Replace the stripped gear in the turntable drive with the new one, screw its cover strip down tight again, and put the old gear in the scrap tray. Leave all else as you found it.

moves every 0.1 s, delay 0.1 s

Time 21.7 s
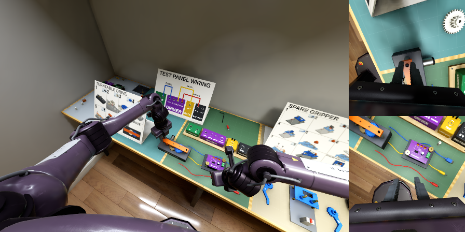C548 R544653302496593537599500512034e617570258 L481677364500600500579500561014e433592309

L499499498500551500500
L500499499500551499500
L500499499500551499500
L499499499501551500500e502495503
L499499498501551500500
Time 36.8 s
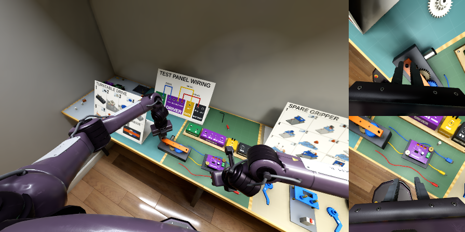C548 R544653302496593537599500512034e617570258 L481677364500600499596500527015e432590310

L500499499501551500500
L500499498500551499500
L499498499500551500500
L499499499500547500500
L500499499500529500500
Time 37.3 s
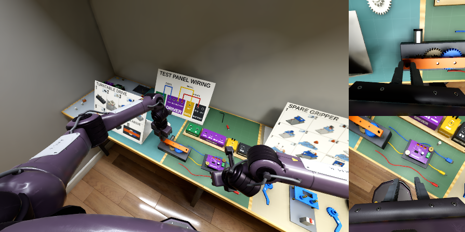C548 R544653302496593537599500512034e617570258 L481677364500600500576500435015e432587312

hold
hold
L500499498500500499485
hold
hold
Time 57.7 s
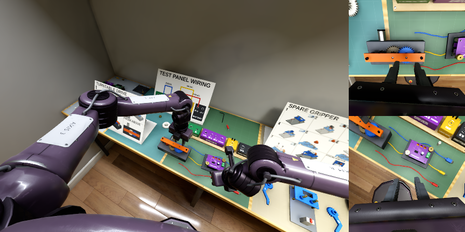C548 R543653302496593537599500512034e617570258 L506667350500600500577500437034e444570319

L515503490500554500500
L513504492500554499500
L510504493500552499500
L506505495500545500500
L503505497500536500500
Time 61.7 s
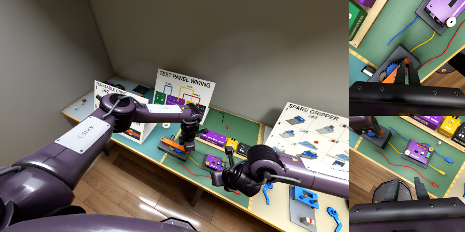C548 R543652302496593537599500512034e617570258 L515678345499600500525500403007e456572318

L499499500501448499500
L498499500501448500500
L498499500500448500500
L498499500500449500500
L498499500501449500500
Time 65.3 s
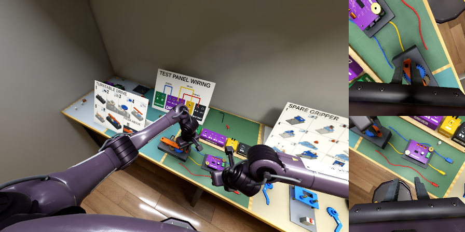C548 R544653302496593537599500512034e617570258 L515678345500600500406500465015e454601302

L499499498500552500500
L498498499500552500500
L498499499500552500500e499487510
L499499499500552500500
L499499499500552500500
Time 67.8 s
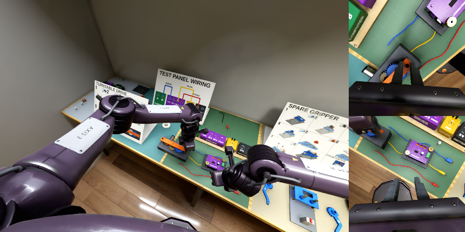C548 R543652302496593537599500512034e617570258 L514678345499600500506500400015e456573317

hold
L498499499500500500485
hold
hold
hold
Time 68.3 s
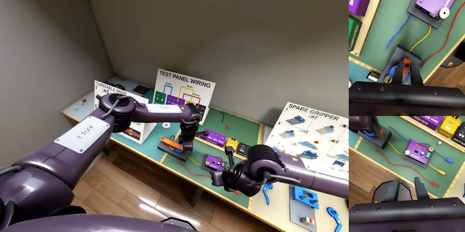C548 R543652302496593537599500512034e617570258 L514678345500600500497500400015e456572318

hold
hold
L499499499500496500500
L499499499501477500500
L499499499501457500500
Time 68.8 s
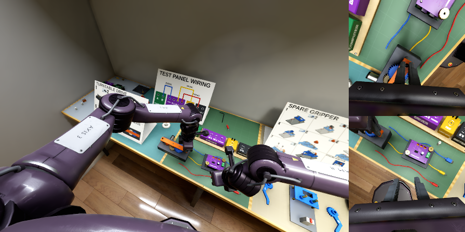C548 R544652302496593537599500512034e617570258 L514678345500600500499500400007e456572318

L499499499500449500500
L499499500500448500500
L499499500501448500500
L499499500501448500500
L499499500501448499500
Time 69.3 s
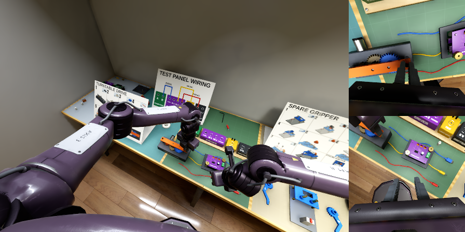C548 R543652302496593537599500512034e617570258 L515678345499600500579501439007e454579316

L499499500501448499500
L498499500500448500500
L498499500500448500500
L498499500501448500500
L498499500501448500500e503506497
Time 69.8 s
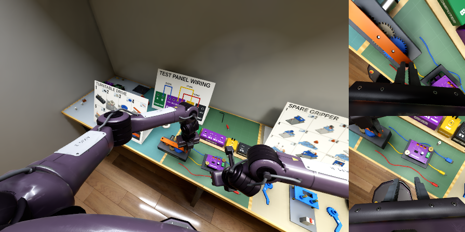C548 R543652302496593537599500512034e617570258 L515678345500600500594500534007e452586313

L497499500500448500500
L497499499500448500500
L497499499500448501500
L497499499500448501500
L497499499500448501500
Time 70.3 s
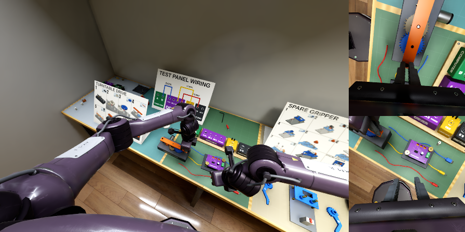C548 R543653302496593537599500512034e617570258 L515678345500600500521500598007e451590310

L497499499500448500500
L497499499500448500500
L497499498500448500500
L497499498500448501500
L497499498500448501500
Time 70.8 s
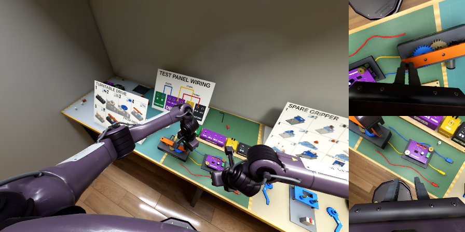C548 R543653302496593537599500512034e617570258 L515678345500600500429500570007e452596307

L497499498500448500500
L498499498500448500500
L498499498500448500500
L498499498500452500510
L498499498500470500508
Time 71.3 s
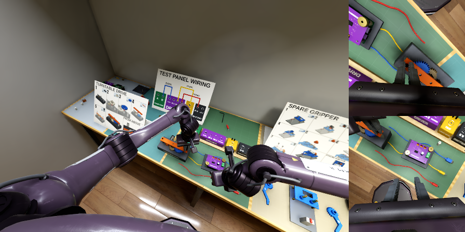C548 R543653302496593537599500512034e617570258 L514678345500600500403500477007e453601303

hold
hold
hold
L500499499
hold
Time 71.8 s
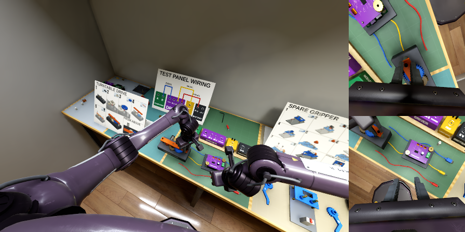C548 R543653302496593537599500512034e617570258 L514678345500600500412500452015e454602302

hold
hold
hold
L499499499500522500500
L499499499500544500500
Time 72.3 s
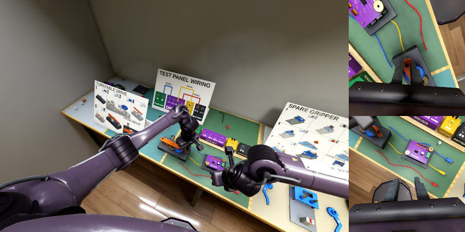C548 R544653302496593537599500512034e617570258 L515678345500600500410500457015e454602302

L499499499500552500500
L499499498500552500500
L498499499500552500500
L498499499499552500500
L499499499499552500500
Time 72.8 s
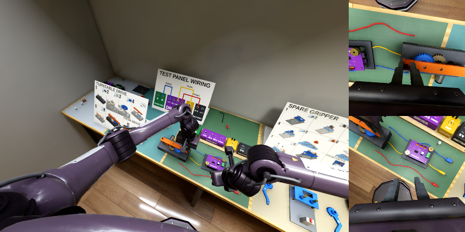C548 R544653302496593537599500512034e617570258 L514678345499600501414499552015e453598305

L499499499500552500500
L499499499500552500500e500488508
L499499499500552500500
L499499499500552500500
L499499499499552500500
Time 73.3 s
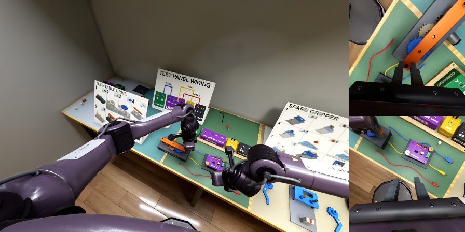C548 R543652302496593537599500512034e617570258 L515678345499600500498500600015e452592310

L498499499499552500500
L499499499500552499500
L499499499500552499500
L499499499500552500500
L499499499500552500500
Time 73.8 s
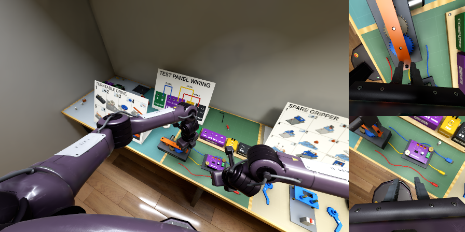C548 R544652302496593537599500512034e617570258 L514678345500600500583500555015e452587312

L499499499500552500500
L499499499500552500500
L499499499500552499500
L499499499500552499500
L499499499500552500500
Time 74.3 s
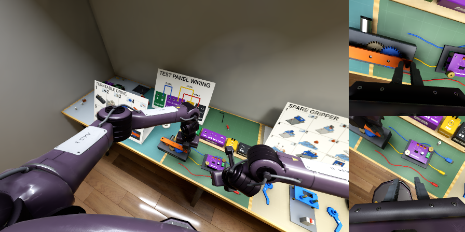C548 R543652302496593537599500512034e617570258 L514678345500600500591500459015e453581315

L499498499500552500500
L499499499500552500500e507484504
L498499499500552500500
L498499499500548500500
L499499498499530500500
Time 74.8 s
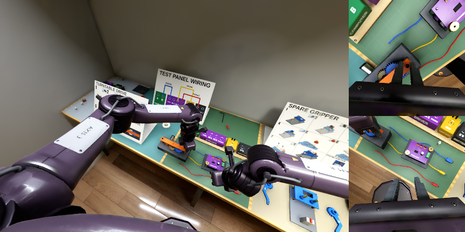C548 R543652302496593537599500512034e617570258 L514678346499600501515501401015e455573318

hold
hold
L498499499500500500485
hold
hold
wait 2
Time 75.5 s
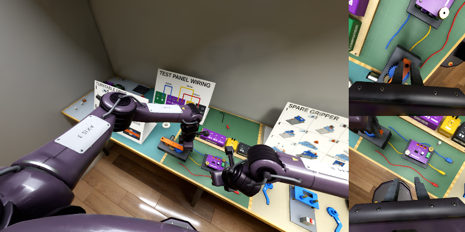C548 R543652302496593537599500512034e617570258 L514678345499600500497500400015e456571318

hold
L499499499501496499500
L499499499501477499500
L499499499500458500500
L499499499500449500500
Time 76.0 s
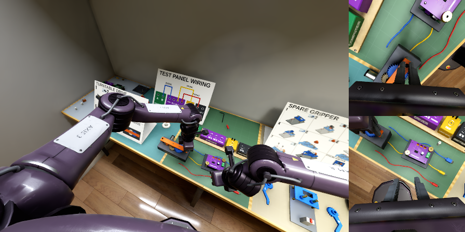C548 R543652302496593537599500512034e617570258 L514678345500600500512500401007e455572318

L499499500500448500500
L499499500500448500500
L499499500501448500500
L499499500501448500500
L499499500501448500500
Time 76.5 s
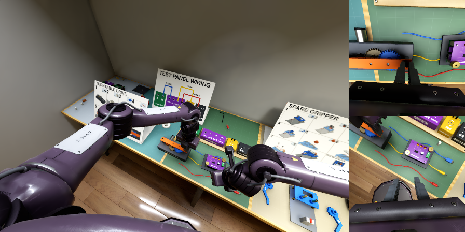C548 R543652302496593537599500512034e617570258 L515678345500600500590500456007e453580316

L498499500501448500500
L498499500500448500500
L498499500500448500500
L498499500501447500500
L498499500501448500500
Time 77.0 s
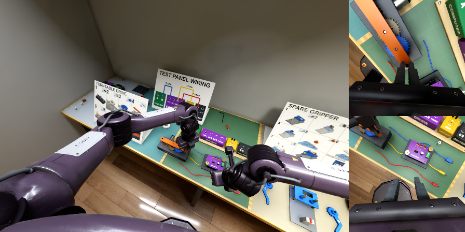C548 R543652302496593537599500512034e617570258 L515678345500600500585500552007e452586313

L498499499500448500500
L498499499500448500500
L498499499500448501500
L497499499500448501500
L497499499501448500500
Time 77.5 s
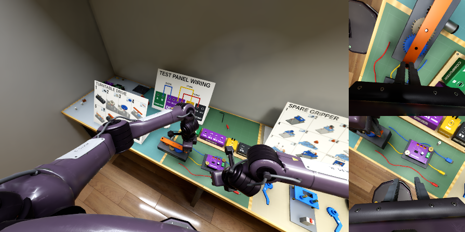C548 R543652302496593537599500512034e617570258 L515677345500600500501500600007e452592310

L498500499501448500500
L498500499500448500500
L498500499500448500500
L498500498500448500500
L498500498500448500500
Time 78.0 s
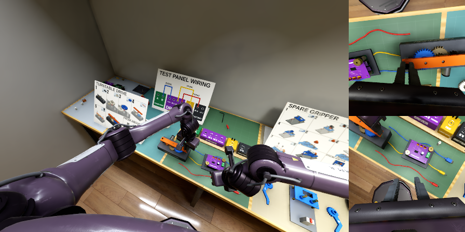C548 R543652302496593537599500512034e617570258 L515677346500600500416500554007e452597306

L498500498500448500500
L498500498500448500500
L498500498500452500510
L498500498500471500508
L498500498500490500500
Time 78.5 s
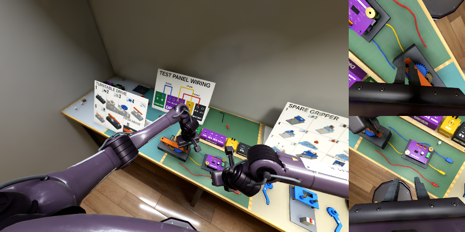C548 R543652302496593537599500512034e617570258 L514677346500600500408500460007e454602302

hold
hold
hold
hold
hold
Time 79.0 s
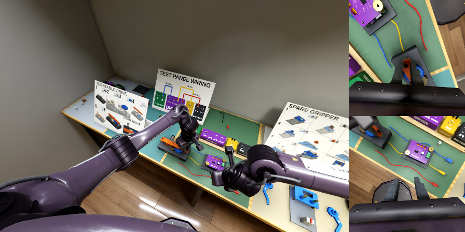C548 R544652302496593537599500512034e617570258 L514678345499600500412500452015e454602302

L500498499500523500500e500492507
L500498499500545500500
L499499500500552499500
L498499499500552499500
L498499499500552500500
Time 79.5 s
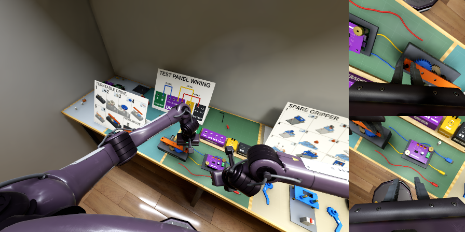C548 R543652302496593537599500512034e617570258 L515678345500600500401500514015e453599304

L499499499500552500500
L499499499500552500500
L499499499500552500500
L499499499500552500500
L499498499500552500500
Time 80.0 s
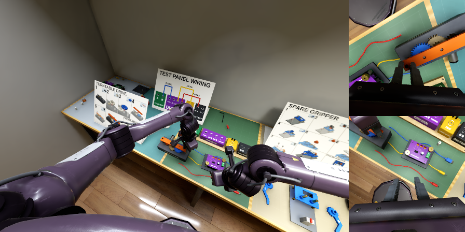C548 R543652302496593537599500512034e617570258 L515678345500600500459500591015e452595308

L499499499500552500500
L499499499500552500500
L499499499500552500500
L499499499500552500500
L499499499500552500500
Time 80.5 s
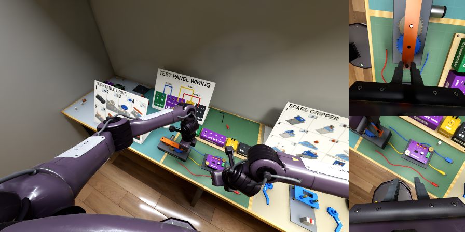C548 R543652302496593537599500512034e617570258 L515678345500600500555500584015e452589311

L498499499500552500500e504486506
L499499499500552500500
L499498499500552500500
L499499498500552500500
L499499499500552500500
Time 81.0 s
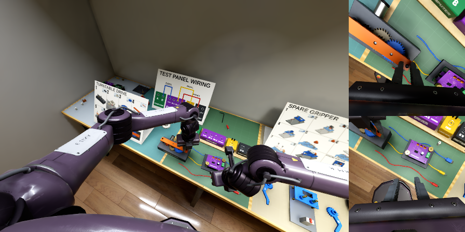C548 R544653302496593537599500512034e617570258 L515678345499600500600501498015e453583314

L499499499499552500500
L499499499499552499500
L499499499500552499500
L498499499500552500500
L499499499500552500500
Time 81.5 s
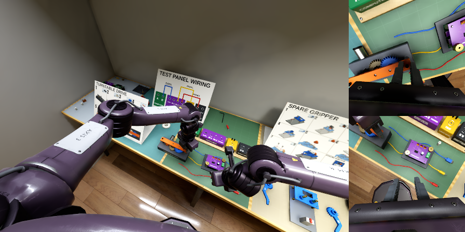C548 R543653302496593537599500512034e617570258 L515678345500600500552500414015e454577316

L499499499500548500500
L499498499500530500500
hold
hold
L498500499500500500485
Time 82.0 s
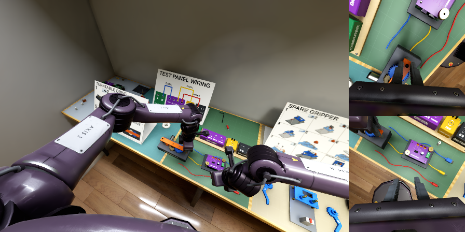C548 R543653302496593537599500512034e617570258 L515678345499600500497500400015e456572318

hold
hold
hold
L499499499
hold
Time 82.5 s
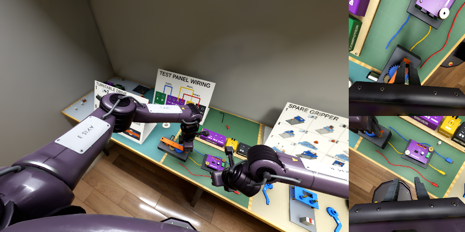C548 R543653302496593537599500512034e617570258 L514678345499600500497500400007e456572318

L499499499500496499500
L499499499500477499500
L499499499500458500500
L499499499500450500500
L499499499501448500500
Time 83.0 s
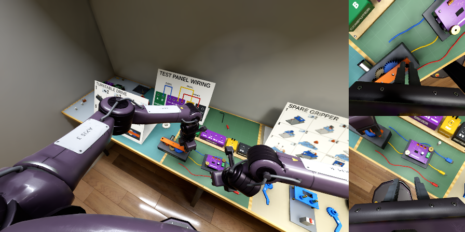C548 R543653302496593537599500512034e617570258 L515678345500600500540500408007e455575317

L499499499501448500500
L499499500500448500500
L499499500500448500500
L499499500501448500500
L498499500501448500500
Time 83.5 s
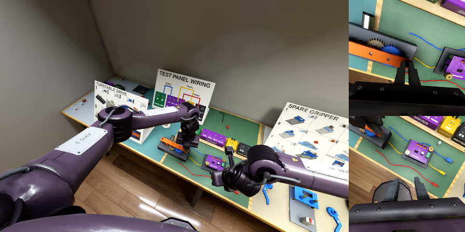C548 R543653302496593537599500512034e617570258 L515678345499600500599501485007e453582315

L498499500501448500500
L498499500501448500500
L498499500500448500500
L498499499500448500500
L498499499501447500500
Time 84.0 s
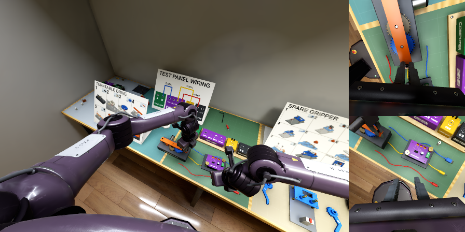C548 R543653302496593537599500512034e617570258 L515678345500600500566500575007e452588312

L498499499501448500500
L498499499500448500500
L498499499500448500500
L498499499500448500500
L498499499500448500500
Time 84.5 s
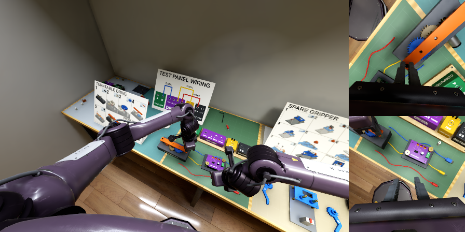C548 R543653302496593537599500512034e617570258 L515678345500600500471500596007e452593309

L498499499500448500500
L498499498500448500500e503505497
L498499498500448500500
L498499498500448500500
L498499498500448500500
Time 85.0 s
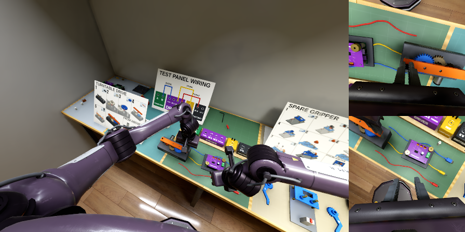C548 R543652302496593537599500512034e617570258 L515677345500600500404500527007e452597306

L498499498500448500500
L498499498500452500510
L498499498500470500508
hold
L499499498500499500500
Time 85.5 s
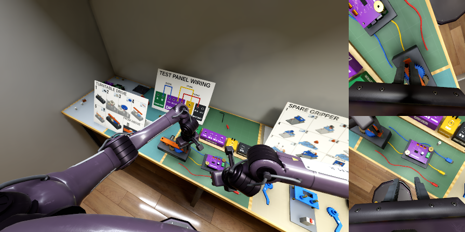C548 R543652302496593537599500512034e617570258 L514677345500600500412500452016e453602302

L500499499
hold
hold
L499499499
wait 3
L499499499500522500500
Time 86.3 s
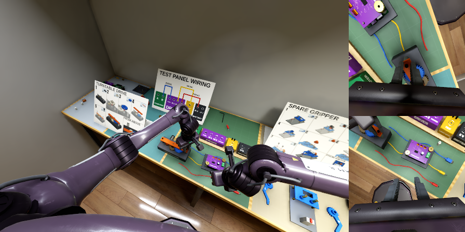C548 R544652302496593537599500512034e617570258 L515677345500600500412500452015e454602302

L499499499500545500500
L499499499500552500500
L499499499500552500500
L498499499500552500500
L498499499500552500500
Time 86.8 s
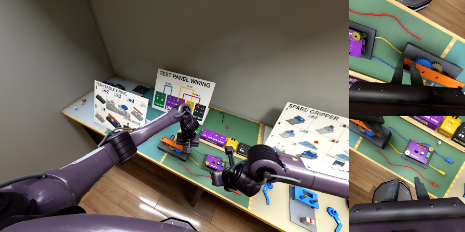C548 R544652302496593537599500512034e617570258 L515677345500600500403499524015e453598305

L499499499499552500500
L499498499499552500500
L499499499500552500500
L499499499500552500500
L499499499500552500500
